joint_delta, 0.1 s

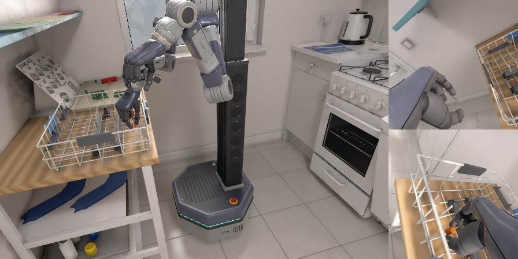R joints -40 31 -24 70 0 -64 20, 392 228 883, 0 0 -100, 71 70 0, 8, tips 15 30 125, 15 63 126, 7 44 68, -10 41 61, -22 40 55. L joints 91 28 -36 128 45 -102 -7, 344 421 1097, 17 0 -98, -95 -26 -17, 17, tips 15 -24 124, 15 -69 125, 6 -43 75, -10 -41 66, -21 -40 59. Torso joints 672. Base. Camera 339 1112 1328, -19 -85 -50, -97 25 -6

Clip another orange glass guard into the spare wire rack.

R500503501507501491499492t500506500i501494500m500500505r500499505l501499505 L500500500500500500500499t500500500m500499501r500500500l500500500 B500500500
